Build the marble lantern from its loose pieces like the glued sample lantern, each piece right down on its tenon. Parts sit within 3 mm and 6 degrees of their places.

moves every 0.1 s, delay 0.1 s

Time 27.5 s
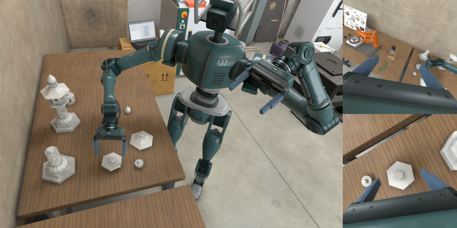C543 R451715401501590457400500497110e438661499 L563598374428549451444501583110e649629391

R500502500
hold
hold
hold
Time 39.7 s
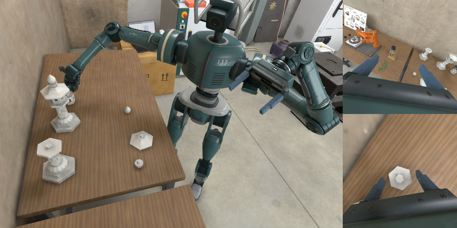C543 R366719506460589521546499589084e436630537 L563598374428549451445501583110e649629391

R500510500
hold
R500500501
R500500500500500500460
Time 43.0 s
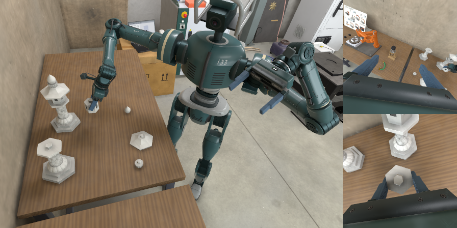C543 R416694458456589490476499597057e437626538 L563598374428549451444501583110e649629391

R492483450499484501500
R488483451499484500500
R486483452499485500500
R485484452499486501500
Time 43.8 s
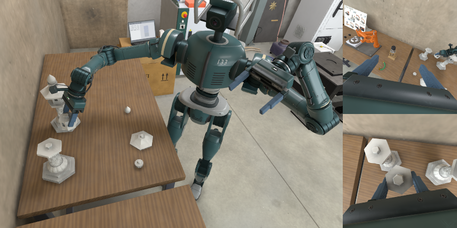C543 R403680415466590472436499576057e432647506 L563598374428549451444501583110e649629391

R485488453499491501500
R486490455499493501500
R488495463499496501500
R490500472
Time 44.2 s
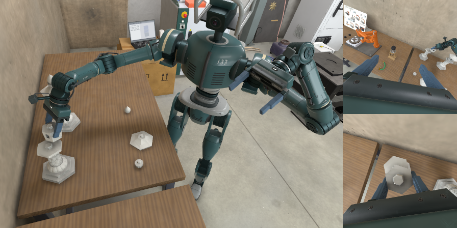C543 R396676395470589467426500567057e436646484 L563598374428549451444501583110e649629391

R493505484
R497507494
R498505499500500500500
R499503500
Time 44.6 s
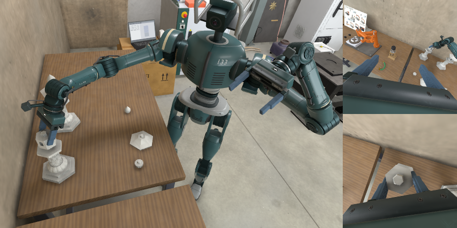C543 R393678389469589466426500567057e439645475 L563598374428549451444501583110e649629391

hold
R500501500
R500500500
hold
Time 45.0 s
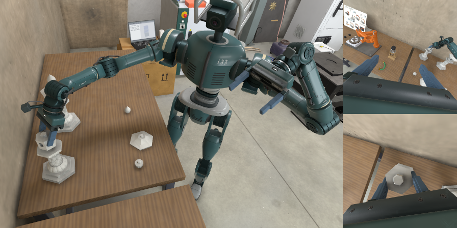C543 R393679389470589467426500567057e439645474 L563598374428549451444501583110e649629391

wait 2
R500500500
R500502500
R500503500
R500504500
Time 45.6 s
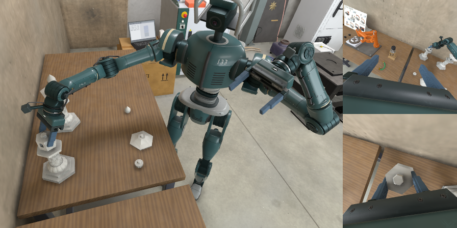C543 R393680389470589467426500567057e439645474 L563598374428549451444501583110e649629391

R500505500
R501505500
R501504501
R500504501
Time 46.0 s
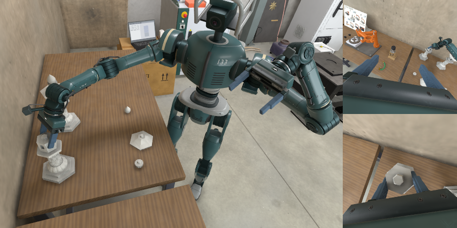C543 R393683389470589467426500567057e439646475 L563598374428549451444501583110e649629391

R500505500
R500506500
R500509500
R499500500
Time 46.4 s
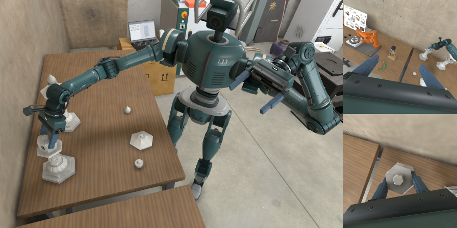C543 R393683389470589466426500567057e440647475 L563598374428549451445501583110e649629391

hold
hold
hold
hold
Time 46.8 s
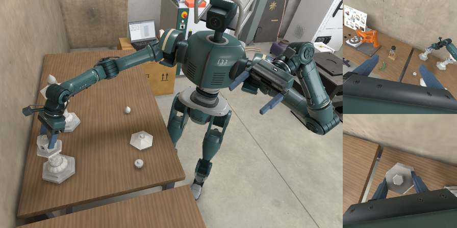C543 R393683389470589467426500567057e439647475 L563598374428549451444501583110e649629391

hold
R500501500500500500520
hold
hold
hold
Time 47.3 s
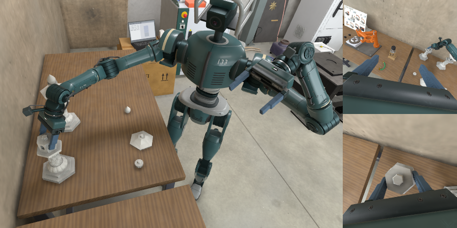C543 R393683389470589467426500567071e440647475 L563598374428549451445501583110e649629391

hold
hold
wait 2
R500490500
R501479500
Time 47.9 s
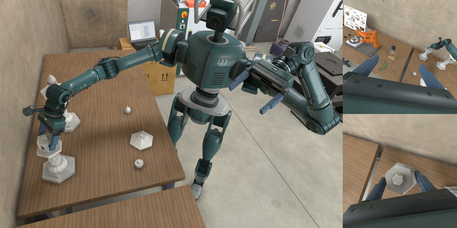C543 R393683389470589467426500567077e440647475 L563598374428549451445501583110e649629391

R503470501
R507467502
R517475505
R529487508500500500466
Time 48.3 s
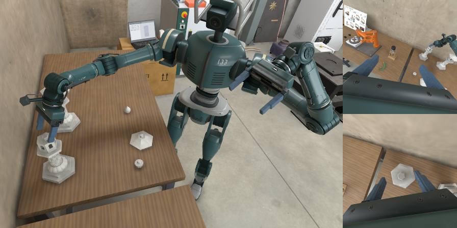C543 R396670389470589466426500567077e439642474 L563598374428549451444501583110e649629391

R541497510
R548503513
R550511515
R548518516500499499500
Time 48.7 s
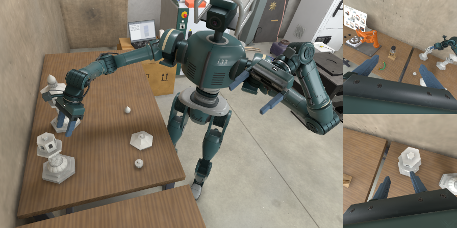C543 R414669393469589466426500567049e436645481 L563598374428549451445501583110e649629391

R546523517501495499500
R545526518501491499500
R545526520501488499500
R543526523502486499500
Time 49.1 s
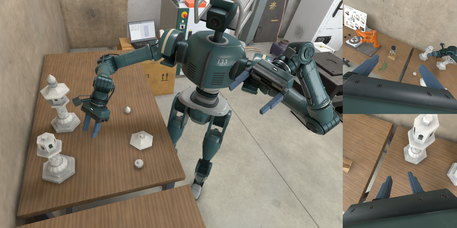C543 R435679400473589464420500559043e436651489 L563598374428549451445501583110e649629391

R542526525502485499500
R541526527501484499500
R539526530501483499500
R537526532502483499500
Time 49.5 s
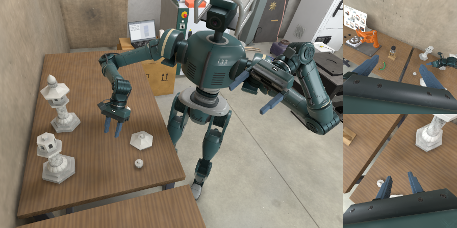C543 R454690411483590460408500539043e435655499 L563598374428549451445501583110e649629391

R536525533502484499500
R534525534501485499500
R533525535501487499500
R531524535501488499500
